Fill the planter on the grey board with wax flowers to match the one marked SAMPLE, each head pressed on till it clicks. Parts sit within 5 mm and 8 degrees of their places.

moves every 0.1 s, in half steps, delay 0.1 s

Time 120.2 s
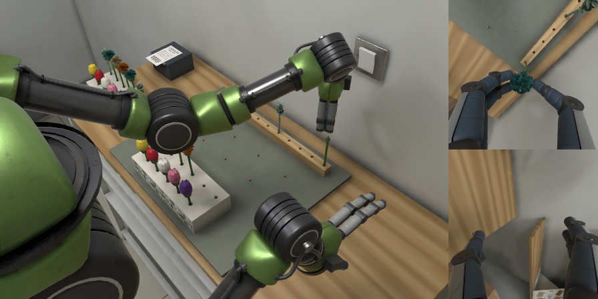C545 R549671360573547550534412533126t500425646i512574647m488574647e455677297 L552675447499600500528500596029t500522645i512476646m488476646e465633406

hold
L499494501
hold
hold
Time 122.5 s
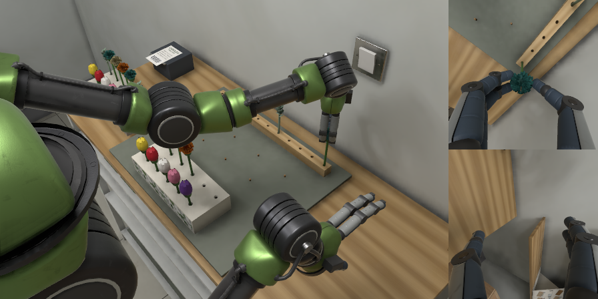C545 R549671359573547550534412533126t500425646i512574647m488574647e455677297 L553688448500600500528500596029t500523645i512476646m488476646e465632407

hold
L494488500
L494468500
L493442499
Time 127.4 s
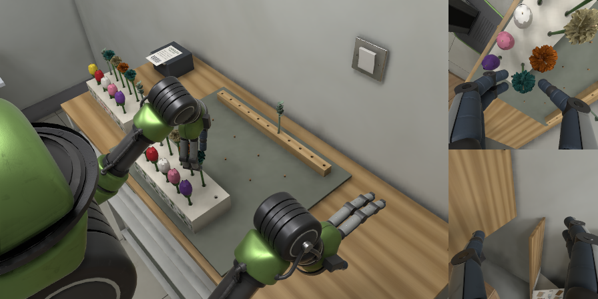C545 R549671360573547550534412533126t500425646i512574647m488574647e455677297 L471683430500600500528500596048t500534646i512468646m488468646e400676388

L517404519t500495500i500504500m500504500
L542410543t500500501i500500501m500500501
L565430568t500496500i500503500m500503500
L584466586t500498500i500503500
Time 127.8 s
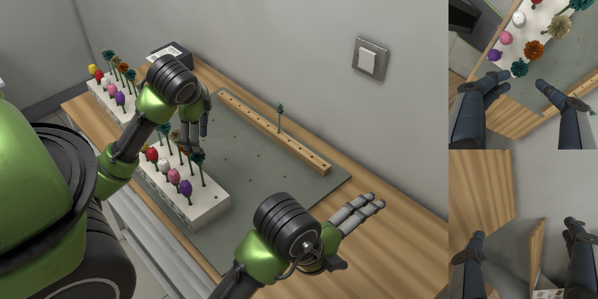C545 R549671360573547550534412533126t500425646i512574647m488574647e455677297 L475670434500600500528500596041t500529646i512471647m488471647e414672395

L593494597t500494499i500504499m500504499
L597516601t500499500i500502500m500501500
L599528602t500501500
L599534602
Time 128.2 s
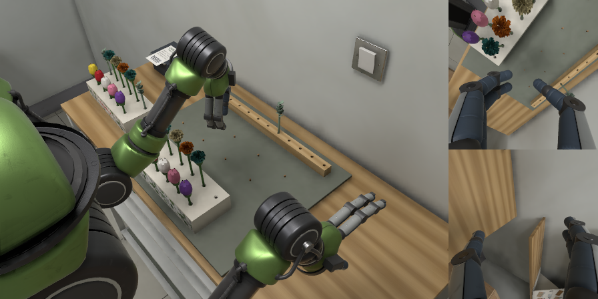C545 R549671360573547550534412533126t500425646i512574647m488574647e455677297 L490669449499600499528501596034t500525645i512474646m488474646e427666404

L598536600
L598538600
L598538600
L597538598
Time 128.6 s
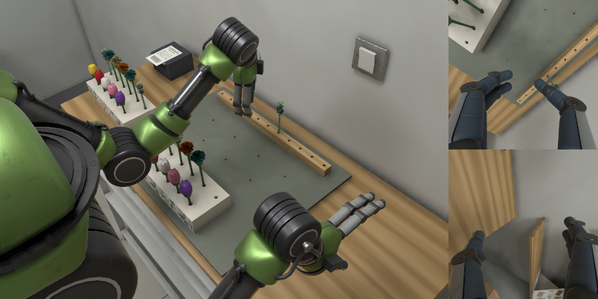C545 R549671360573547550534412533126t500425646i512574647m488574647e455677297 L507675465499600499528501596036t500527645i512475647m488474647e437658412

L593534594
L575528577
L557522560
L533514535
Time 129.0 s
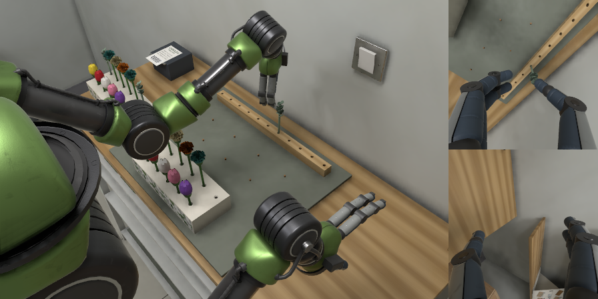C545 R549671360573547550534412533126t500425646i512574647m488574647e455677297 L521680480499600499527501596036t500527645i512475647m488474647e446647420

hold
hold
hold
hold
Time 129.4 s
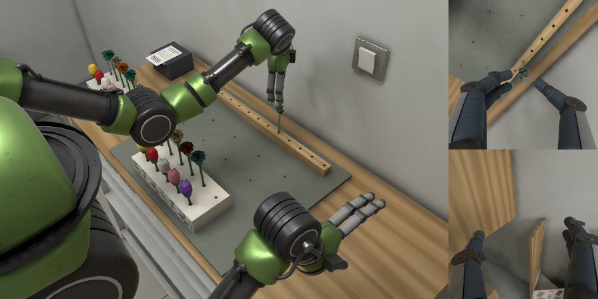C545 R549671360573547550534412533126t500425646i512574647m488574647e455677297 L524681483500600500527500596036t500527645i512475647m488474647e448645421

hold
L503514500
L506528500
L506540500
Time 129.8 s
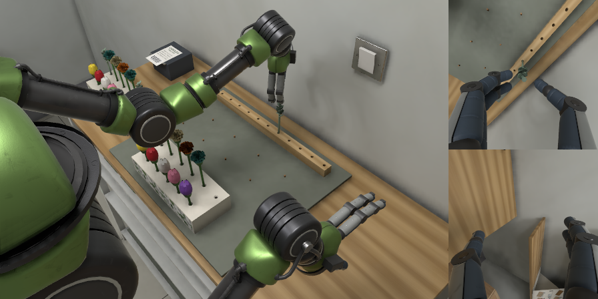C545 R549671360573547550534412533126t500425646i512574647m488574647e455677297 L525683483500600500528500596036t500527645i512475647m488474647e448645421

L503544500
L501540499
L499532499t500496500i500504500m500504500
L499520499t500495500i500505500m500505500
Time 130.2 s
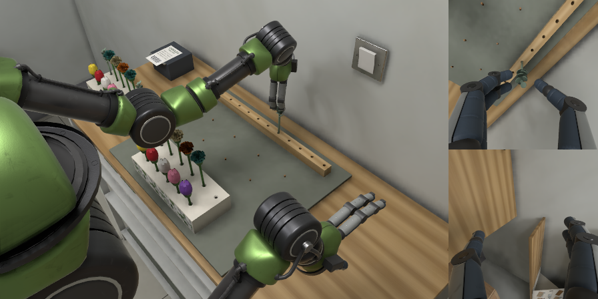C545 R549671360573547550534412533126t500425646i512574647m488574647e455677297 L526690483500600500528500596035t500527645i512475647m488474647e448646421

L497514497i500505500m500505500
Lt500495500i500505500m500505500
Lt500495500i500505500m500505500
Li500505500m500505500
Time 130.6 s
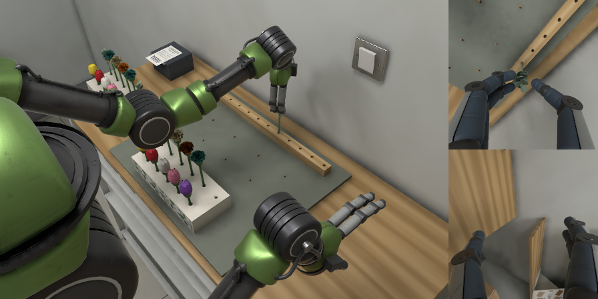C545 R549671360573547550534412533126t500425646i512574647m488574647e455677297 L525692483500600500528500596022t500520645i512481647m488481647e447646421

Lt500495500i500505500m500505500
L497498500t500495500i500505500m500505500
Lt500501500i500501500m500505500
L497488500t500498499i500502499m500502499
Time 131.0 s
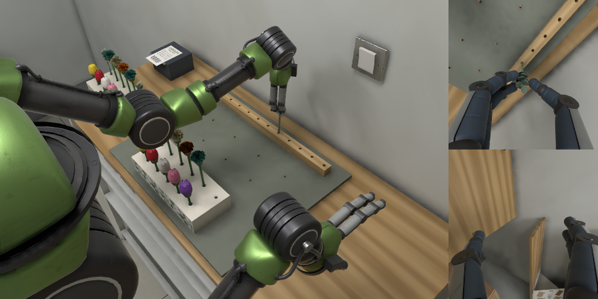C545 R549671360573547550534412533126t500425646i512574647m488574647e455677297 L525692483500600500528500596016t500518646i512484647m488484647e447646421

L499472499t500493497i500505498m500504498
L499450499t500489496i500507497m500505497
L497430497t500492497i500505498m500504498
L487416482i500506498m500505498
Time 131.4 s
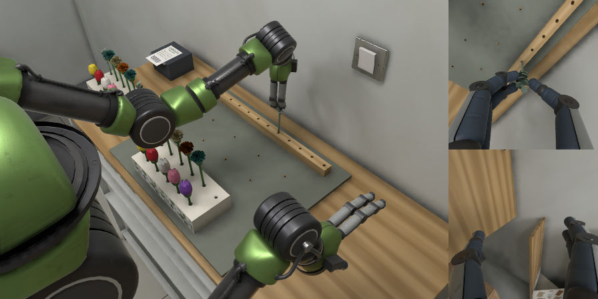C545 R549671360573547550534412533126t500425646i512574647m488574647e455677297 L525686483500600500528500596015t500517645i512485646m488485646e448645421

L471410461
L453420433t500493498m500506498
L436440411t500492498i500507498m500507498
L425462396t500491497i500508498m500508498
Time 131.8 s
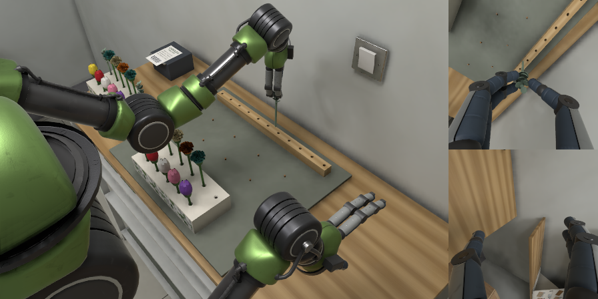C545 R549671360573547550534412533126t500425646i512574647m488574647e455677297 L520673475501600501528499596015t500516645i512485646m488485646e445650417

L421478386i500508497m500508497
L420490384
L418496383
L417498385t500490496
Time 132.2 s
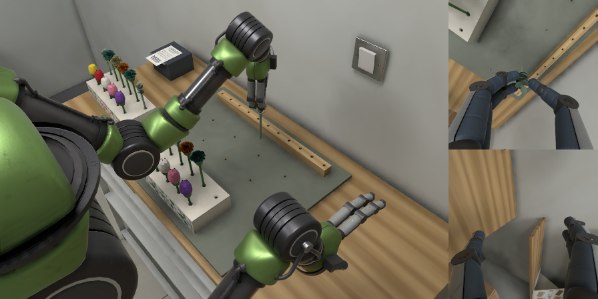C545 R549671360573547550534412533126t500425646i512574647m488574647e455677297 L508670457501600501528499596014t500516645i512485646m488485646e436660408

L418498383
L418498383
L418500383
L418502386
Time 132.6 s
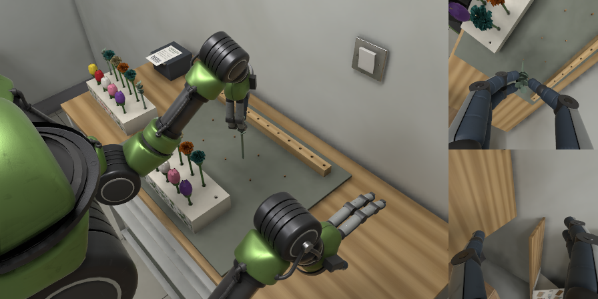C545 R549671360573547550534412533126t500425646i512574647m488574647e455677297 L495670438501600501528499596014t500516645i512485646m488485646e426668398

L421506389
L431510404
L446516426
L464516451
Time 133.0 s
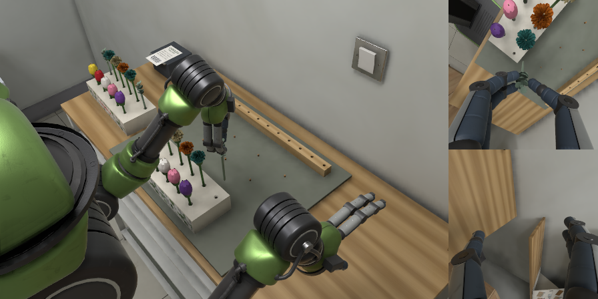C545 R549671360573547550534412533126t500425646i512574647m488574647e455677297 L484671422501600501528499596014t500516645i512485646m488485646e415672391

hold
hold
hold
hold
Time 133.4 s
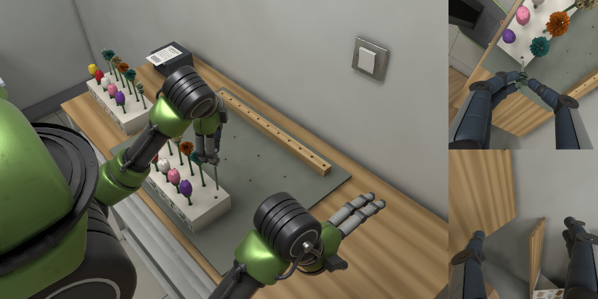C545 R549671360573547550534412533126t500425646i512574647m488574647e455677297 L482673419500600500528500596014t500516645i512485646m488485646e413673389

hold
L491508497
L486518495
L486528495
L490532496
